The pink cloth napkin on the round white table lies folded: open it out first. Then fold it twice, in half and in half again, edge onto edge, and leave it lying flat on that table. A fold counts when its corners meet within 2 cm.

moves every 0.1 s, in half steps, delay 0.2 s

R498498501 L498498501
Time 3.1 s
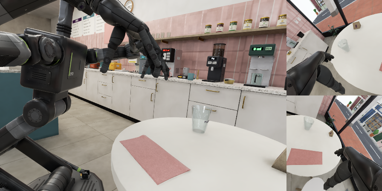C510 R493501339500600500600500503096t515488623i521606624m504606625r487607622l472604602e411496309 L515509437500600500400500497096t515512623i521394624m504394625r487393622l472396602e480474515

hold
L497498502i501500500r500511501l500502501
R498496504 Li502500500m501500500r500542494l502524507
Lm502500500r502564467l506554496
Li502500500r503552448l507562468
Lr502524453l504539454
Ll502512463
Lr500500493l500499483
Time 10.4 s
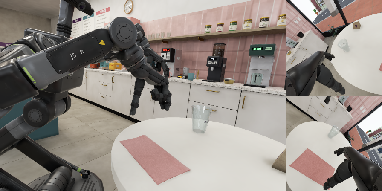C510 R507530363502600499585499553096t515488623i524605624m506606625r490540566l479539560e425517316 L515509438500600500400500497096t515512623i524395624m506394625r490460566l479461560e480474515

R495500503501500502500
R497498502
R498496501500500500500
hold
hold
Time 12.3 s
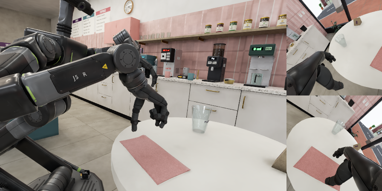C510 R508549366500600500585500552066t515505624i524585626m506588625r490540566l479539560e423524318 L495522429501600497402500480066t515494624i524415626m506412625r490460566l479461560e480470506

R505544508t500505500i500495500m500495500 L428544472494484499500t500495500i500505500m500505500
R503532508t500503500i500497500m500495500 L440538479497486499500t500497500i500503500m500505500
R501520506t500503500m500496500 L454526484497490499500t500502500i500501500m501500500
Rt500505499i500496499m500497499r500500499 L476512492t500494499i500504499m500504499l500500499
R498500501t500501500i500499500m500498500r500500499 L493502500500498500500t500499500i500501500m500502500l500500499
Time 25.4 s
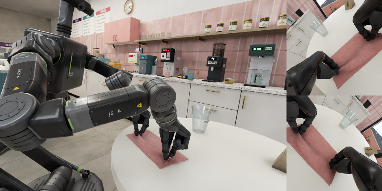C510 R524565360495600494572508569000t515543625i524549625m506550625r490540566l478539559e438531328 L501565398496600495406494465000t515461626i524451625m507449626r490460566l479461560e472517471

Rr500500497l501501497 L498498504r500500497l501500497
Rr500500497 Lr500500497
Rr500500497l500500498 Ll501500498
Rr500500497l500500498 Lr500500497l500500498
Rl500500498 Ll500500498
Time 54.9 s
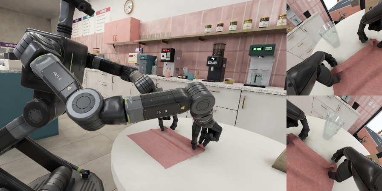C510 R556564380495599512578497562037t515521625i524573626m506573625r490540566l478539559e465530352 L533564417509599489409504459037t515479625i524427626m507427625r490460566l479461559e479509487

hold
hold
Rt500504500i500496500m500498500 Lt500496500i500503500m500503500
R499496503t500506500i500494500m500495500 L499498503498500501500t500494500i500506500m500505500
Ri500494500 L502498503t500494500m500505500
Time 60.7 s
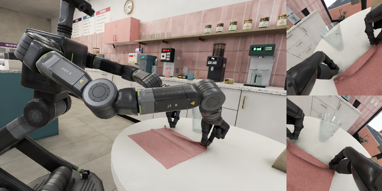C510 R563563383493599510578500562000t514541626i525548625m506552627r490543556l478542551e473523359 L540563422506599487409500459000t514458625i523452625m506450625r490460563l479461557e480509490

R497496502 Lt500497499m500500501
Li501498500m500499500
L497498502t500498499m500499500
Lr500500501l501500501
Lt500498499
hold
Ll500500499
Lt500497499r500500499
Li501497500
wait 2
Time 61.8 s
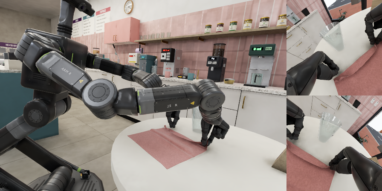C510 R563563383493599510578500562000t514541626i525548625m506552627r490543556l478542551e473523359 L540563422506599487409500459000t514458624i524452625m506450625r490460564l479460558e480509490

Lt499498498
hold
hold
Lt500496499r500500499l500500499
Lt500496499i501497500r500499498l500500498
Lr500500498
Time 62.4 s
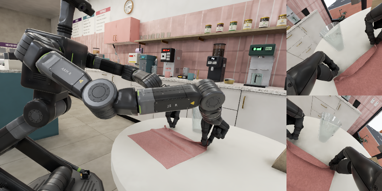C510 R563563383493599510578500562000t514541626i525548625m506552627r490543556l478542551e473523359 L540563422506599487409500459000t514458624i524452625m506450625r490459563l478460557e480509490

L497490502t499502500i502493501m500495501r500500499l501500500
L496484500t499514501i504483502m500485501r500500502l500500502
L493480500t499522501i503476502m500478502r500500502
L490480499t500520500i501479500m500481500r500500502
L488482500i500485499r500500502l500500502
L487486499t501504500i498495499m500496499
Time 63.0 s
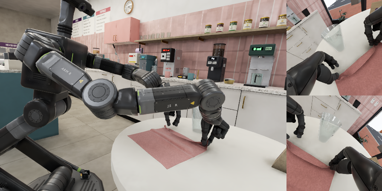C510 R563563383493599510578500562000t514541626i525548625m506552627r490543556l478542551e473523359 L539560422506599487409500459031t513477625i527431627m506430626r490459564l478460558e481507491

L485492498502498499500t501501500i498499499
L482496495504496500500
L481500493506494499500t501499500m500501500
L483502492508492497500
L487506494506494499500t501499500i499501500e495496477
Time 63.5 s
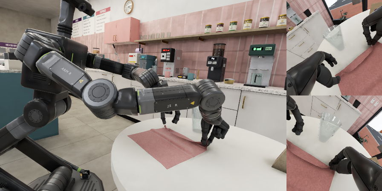C510 R563563383493599510578500562000t514541626i525548625m506552627r490543556l478542551e473523359 L535558420507599490410502456039t514480624i524426626m506426625r490459565l478461559e480507489

L494512499
L497516502
L497516502
L498516501
L498514501
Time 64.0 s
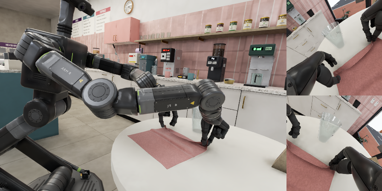C510 R563563383493599510578500562000t514541626i525548625m506552627r490543556l478542551e473523359 L533562419508599493411504454038t515480624i523427626m506427625r490459565l478461559e479508486

L499508503
hold
L497498502
hold
hold
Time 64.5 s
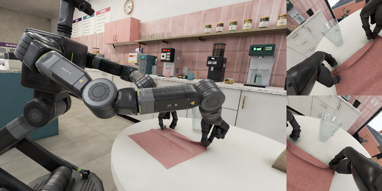C510 R563563383493599510578500562000t514541626i525548625m506552627r490543556l478542551e473523359 L533564419508599493411504454038t515480624i523427626m506427625r490459565l478461559e479509486

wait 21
Lt500499500i500503500m500502500
Lt500496500i500506500m500505500
L499498503
L499498503498500501500t500496500i500506500m501505500
Lt500496500i500506500m501505500
Li500506500m500505500
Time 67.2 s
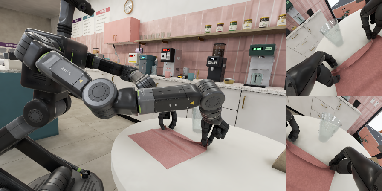C510 R563563383493599510578500562000t514541626i525548625m506552627r490543556l478542551e473523359 L533565420507599492411503454029t515476624i523433626m506432625r490459565l478461559e479509486

L498496501t500496500i500506500m500506500
Lt500496500i500506500m500506500
L499496503498500501500t500496500i500506500m500506500
Lt500496500i500506500m500506500
Lt500496500i500506500m500506500
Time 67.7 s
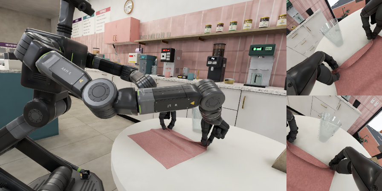C510 R563563383493599510578500562000t514541626i525548625m506552627r490543556l478542551e473523359 L534564420507599492411502454014t515471624i524443626m507441626r490459565l478461559e479509486

L498498501t500496500i500507499m500506499
Lt500495500i500507499m500506500
L498498501498500501500t500495500m500506500
Lt500495500i500503499m500505500
Lt500495500m500504500
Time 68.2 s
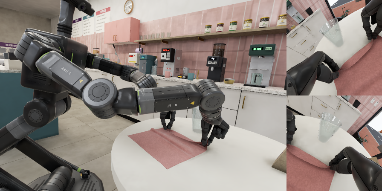C510 R563563383493599510578500562000t514541626i525548625m506552627r490543556l478542551e473523359 L534564420506599491411501454000t515464624i524452625m507449626r490459565l478461559e479509486

Lt500495500
Lt500494500
Lt500493500
Lt500492499
Li499499501m499502499
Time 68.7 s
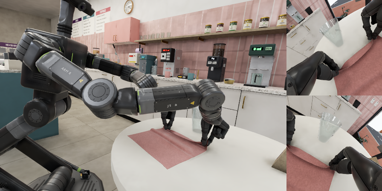C510 R563563383493599510578500562000t514541626i525548625m506552627r490543556l478542551e473523359 L534564420506599491411501454000t515460626i524452625m507452626r490459565l478461559e479509486

Lt501490496i498503499m499505497r500500499l501500499
Lt501485494i497507498m499507496r500500497l501500497
Lt501482493i497509497m499509495
Lr500500497
Lt501483493r500500497l501500498
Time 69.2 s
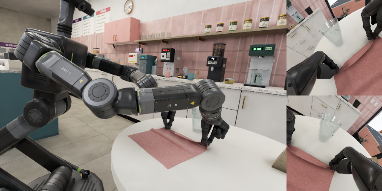C510 R563563383493599510578500562000t514541626i525548625m506552627r490543556l478542551e473523359 L534564420506599491411501454000t516457625i524451625m507453626r490459563l479460557e479509486

Ll501499498
Lr500500497l500499498
Ll500500498
Lr500499497l500500498
Ll500500498
Lr500499498l500499498
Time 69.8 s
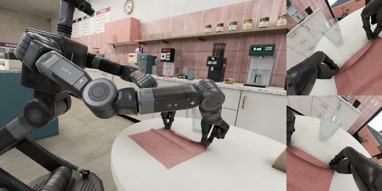C510 R563563383493599510578500562000t514541626i525548625m506552627r490543556l478542551e473523359 L534564420506599491411501454000t516457625i523452625m507454625r490459559l479460553e479509486

Lr499499498
Ll500499499
Lr499499499l500499499
hold
hold
hold
Lr500499500
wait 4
R498494501 L502486503
R498490501 L507476507
R500488500 L513478513
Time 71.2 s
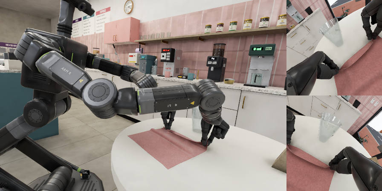C510 R563563383493599510578500562000t514541626i525548625m506552627r490543556l478542551e473523359 L534564420506599491411501454000t516457625i523452625m507454625r490457556l478458551e479509487

R501490502 L517486515
R505492504 L520492516t501483493
R505494504 L518496517
R502494503 L510498512t499499500i500499500m500497500
Li500498500m500495500r500502504l501502503
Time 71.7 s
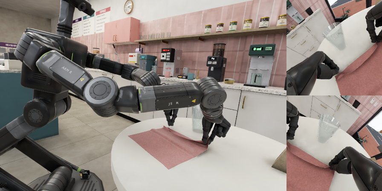C510 R565561383493599510578500562000t514541626i525548625m506552627r490543556l478542551e474521361 L538561423506599491411501454000t516458625i523452625m507454625r490457556l478458551e480507488

L498498501500500500500r500502506l501502505
Lm500498500r500502507l501502506
Lt500497499r500501505l500501505
Lr500501503
Li501499500r500500502
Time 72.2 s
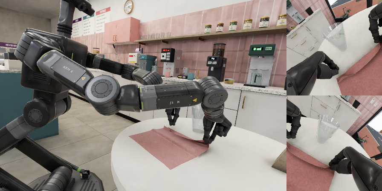C510 R565561383493599510578500562000t514541626i525548625m506552627r490543556l478542551e474521361 L540561424506599491411501454000t515459625i523451625m507450625r490459562l479461556e480507489

Lr500500501
Lt500497499
Li500498500
Lt500498499
hold
Lt500497499i501498500
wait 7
Lt499498499
hold
hold
Lt500497499
hold
hold
Lr500500499
Lm500501500
Lt499497499
R499498503 L489490497
R499502503 L476482489
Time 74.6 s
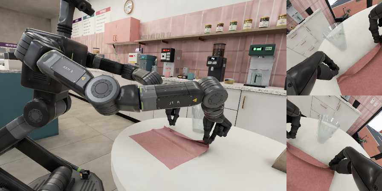C510 R565561383493599510578500562000t514541626i525548625m506552627r490543556l478542551e474521361 L539561424506599491411501454000t515459625i524452625m507451625r490460564l478461558e480507489

R498504504496500505500 L469484481503500498500e499488484
R498504504492500510500 L466494476508500497500m499500500
R503500505488500515500 L468504475515500498500
R504502507484500520500 L469514477521502496500
R501500506486500516500 L478522483517502497500
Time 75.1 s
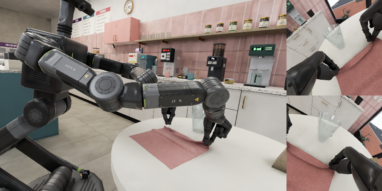C510 R566562384484599503578511562000t514541626i525548625m506552627r490543556l478542551e478516365 L531560418508600499411506454000t514459625i524452625m506451625r490460564l478461558e479506483

R498500504 L488526496
L493520500502500499500m501500500
L498508501
hold
hold
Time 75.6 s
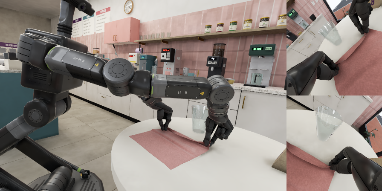C510 R566563384479598499577517561000t514541626i525548625m506552627r490543556l478542551e482508372 L529565416509599505411510455000t514459625i524452625m506450625r490460564l478461558e477508478

hold
Lt500498499
hold
R492496503
Lt500497498
Ll501500499
Lt500496498m499501499r500500499
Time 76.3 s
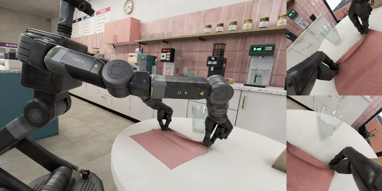C510 R565563384479598499577517561000t514541626i525548625m506552627r490543556l478542551e482509371 L530565416509599505411510455000t514459624i524452625m506450625r490460564l478461558e477508478

L497498502t500495499i500498500r500500498l500499498
Lr500499498l500499498
Lt501492498i500502499m500506499r500499498
Lt501486495i499505498m500509497r500499498l500500498
Lt502483493i498506497m499510496r500500497l500499498
Lt501492498i500499500m500500499r500500497l501499498
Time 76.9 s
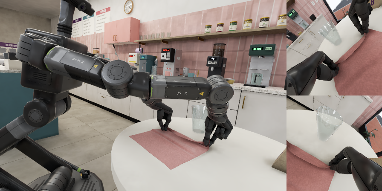C510 R565563384479598499577517561000t514541626i525548625m506552627r490543556l478542551e482509371 L529565416509599505411510455000t514459624i524453624m506452625r490459561l478460556e477508478

Lt500496499i501496501m500497500r500499498l501499498
Lt501497499r500500501l501501500
Lr500500502l500501502
Lr500501503l500501503
hold
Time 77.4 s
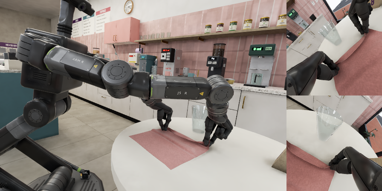C510 R565563384479598499577517561000t514541626i525548625m506552627r490543556l478542551e482509371 L529565416509599505411510455000t514458624i524452625m506450625r490459560l479460554e477508478

Lt500496498m500501499
Lr500500499l500500499
Lt500496499
hold
Li501498500
Lt501492498i500502499m500507499
Lt502486495i499505498m500509497r500499499l501500499
Lt502483494i498506498m499510496r500499498l501499498
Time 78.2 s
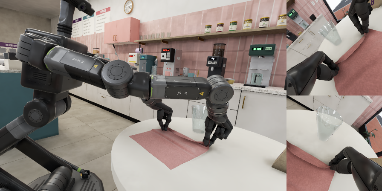C510 R565563384479598499577517561000t514541626i525548625m506552627r490543556l478542551e482509371 L529565416509599505411510455000t514458624i524453625m506451625r490459561l478460555e477508478

Lt502486495i498504498m499508496r500499497
Lt502483494i498505498m500509496l500499498
Lr499499497l500500498
Li497507497l500499498
hold
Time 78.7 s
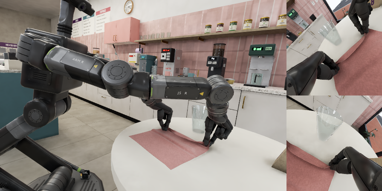C510 R565563384479598499577517561000t514541626i525548625m506552627r490543556l478542551e482509371 L529565416509599505411510455000t516456624i525451625m507453626r490458558l479459552e477508478

L501498502498500501500t500491496i498503498m498504496r500500501l500500501
L502498503498500504500t499507500i500490501m499489500r501503503l501502503
L504498507498500504500t499518500i500480501m499477500r500502505l501502507
L506498506498500504500t499521501i500481501m500480501r500501508l500501504
L505498504498500504500t499520501i499486500m499483500
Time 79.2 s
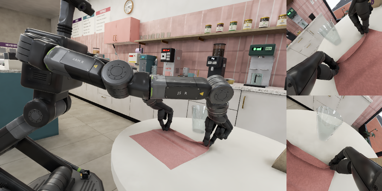C510 R565563384479598499577517561000t514541626i525548625m506552627r490543556l478542551e482509371 L530565417507600504411508455003t516461624i525442626m507443625r490460559l479460554e477508478

L503498505498500504500t499516500i499492499r500500504l500500502
L503500505t499513500
L503500505498500501500
L502498503t500506500l500500501
L503498505498500501500
